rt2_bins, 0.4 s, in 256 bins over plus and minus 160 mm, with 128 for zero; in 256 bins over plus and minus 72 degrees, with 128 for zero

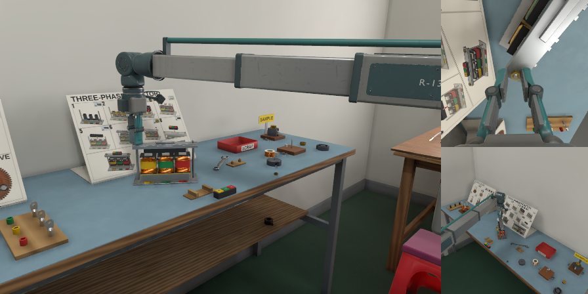R 946 286 140, 0 0 -100, -100 0 0, 20. Base. Camera 43 772 384, 70 -66 -26, -68 -73 1

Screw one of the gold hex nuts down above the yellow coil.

0 128 128 128 128 128 128 254 128 128 128
